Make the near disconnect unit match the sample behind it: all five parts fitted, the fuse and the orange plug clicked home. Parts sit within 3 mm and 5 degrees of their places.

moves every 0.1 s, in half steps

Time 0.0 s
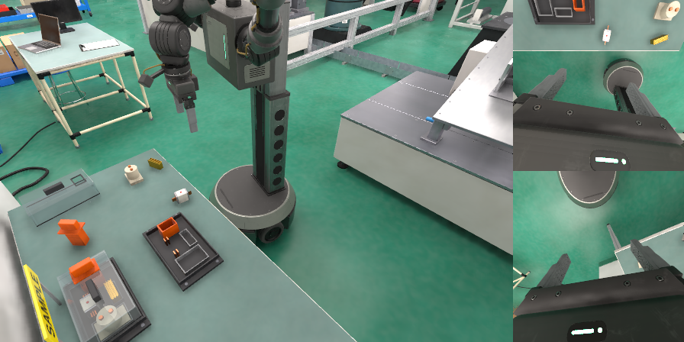C541 R419607531500600500549500413110e373534573 L448605424500600500451500587110e507515441

hold
B500500502
B500500507
B501500514
B502500521
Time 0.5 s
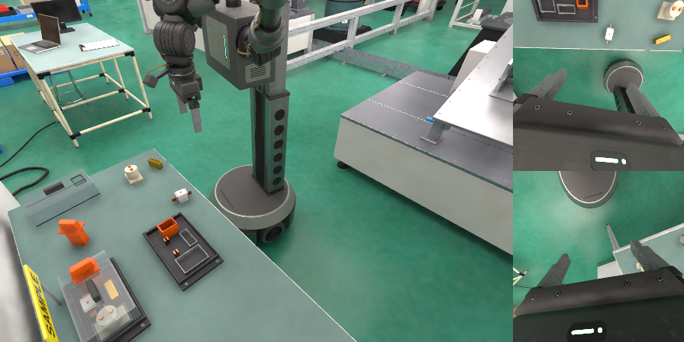C541 R419607530500600500551500414110e373534570 L451604423500600500450500586110e510515442

L502500499 B502500528
L502500499 B502500536
B503500542
B503500548
R502500499 L502500499 B504500553
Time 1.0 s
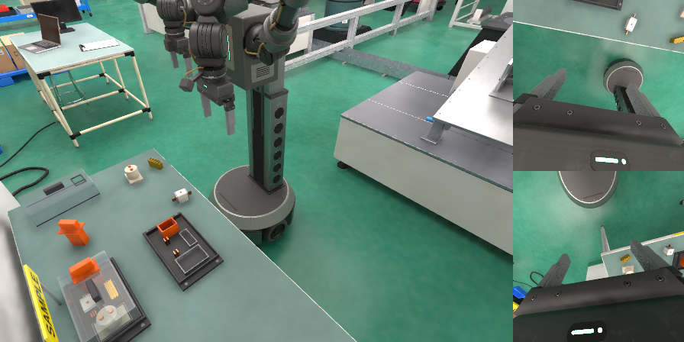C541 R426607519500600500564500423110e374534554 L475605419500600500437500577110e527515446

B504500558
L502500499 B504500563
B504500569
B505500572
B506500577
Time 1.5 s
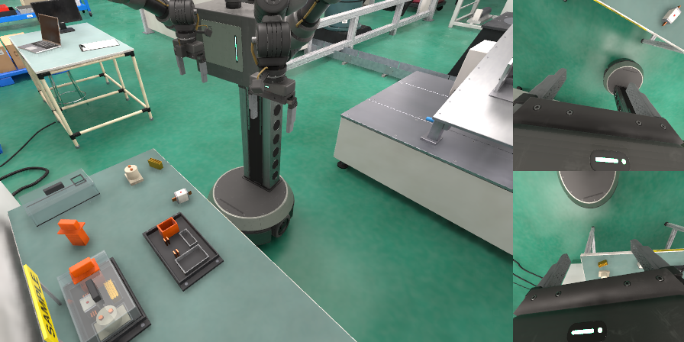C541 R438607506500600500579500439110e380534526 L508605419500600500421500562110e555516458

L501500502 B506500579
B505500582
B505500583
B506500585
L501498502 B506500586
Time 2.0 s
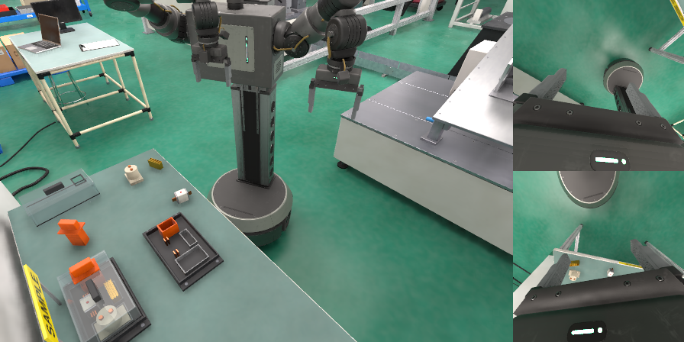C541 R461607492500600501595500468110e397534495 L556605433500600500405500532110e585516483

B506500587
B506500586
B506500585
B506500584
B506500582
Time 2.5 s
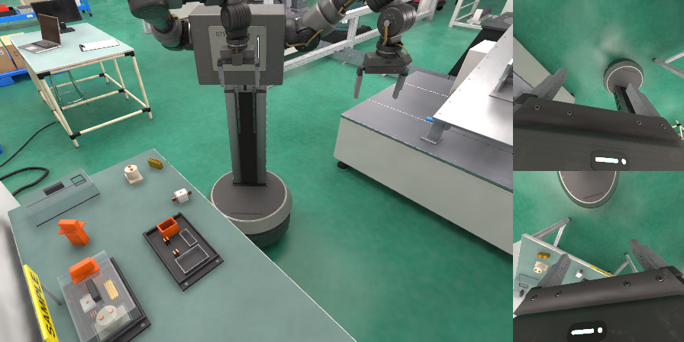C541 R483607487500600501600500496110e424534470 L590605457500600500400500504110e606516516

B506500579
B505500574
B505500571
B505500567
B504500562
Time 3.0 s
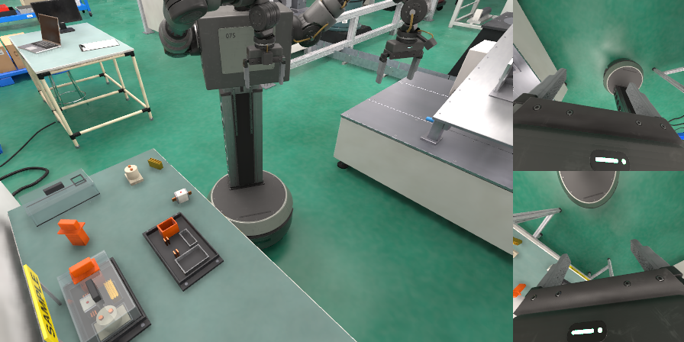C541 R504607488500600500597500523110e452534455 L616605488500600500403500477110e615516550

L499500498 B504500556
B504500550
B503500543
B503500538
L497498499 B502500531
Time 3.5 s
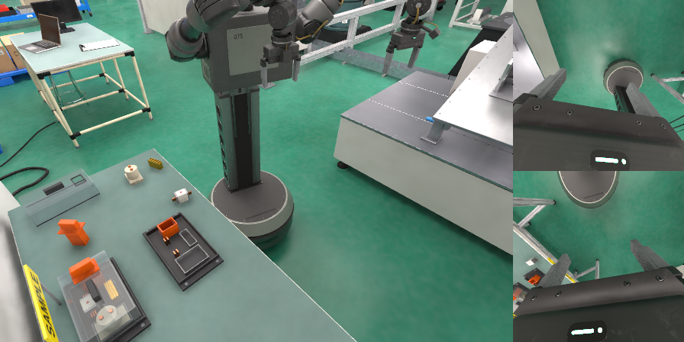C541 R519607492500600500591500542110e473534450 L629605514500600500409500459110e616516572

B502500524
R497500499 B501500517
L498500496 B501500510
B502500503
B507500500
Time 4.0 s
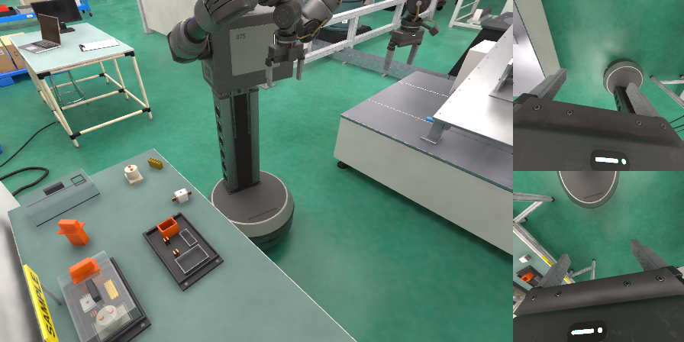C541 R522607493500600500589500546110e480534449 L631605519500600500411500455110e616515579

B516500500
B526500501
B536500501
B545500502
B554500502
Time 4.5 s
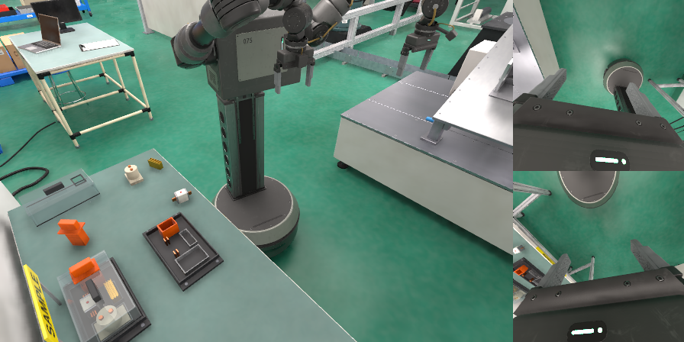C541 R529607480500600500589500545110e486534436 L638604505500600500411500455110e623515565

B559500502
L499500498 B564500501
B567500501
B569500501
B569500501
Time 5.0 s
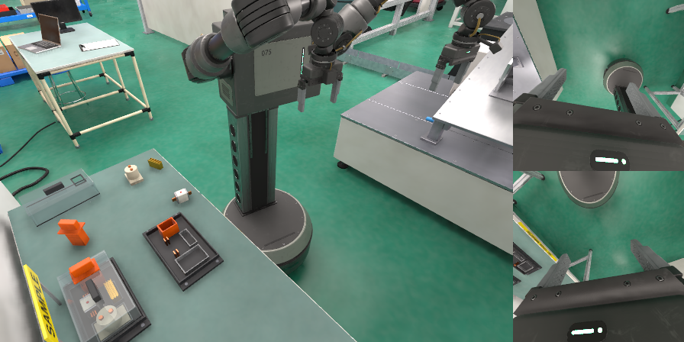C541 R545607449500600500589500546110e502534405 L654605475500600500411500454110e638515535

B567500500
B563500500
B559500500
B554500500
B546500500
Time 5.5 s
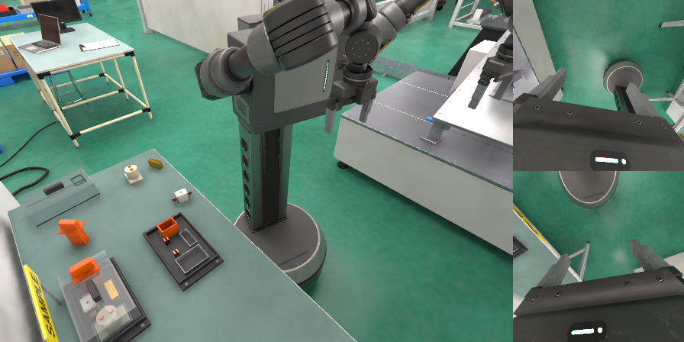C541 R561607417500600501589500546110e517534376 L670605443500600500411500454110e653515505

B537500500
B527500500
B517500500
hold
B502500495
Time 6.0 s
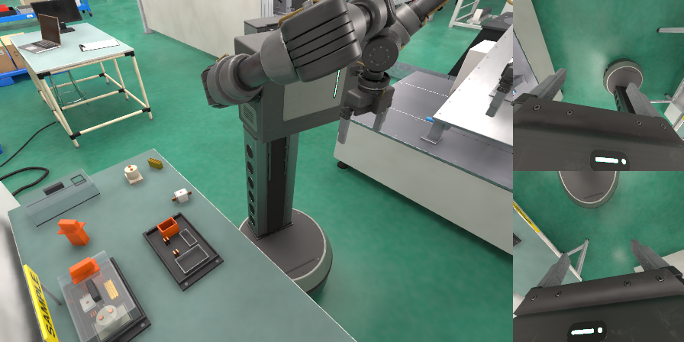C541 R566607408500600501589500546110e524534364 L675605434500600500411500454110e659515494

R497498504 B501500487
B503500478
L499500494 B504500469
B505500461
L498500496 B506500455
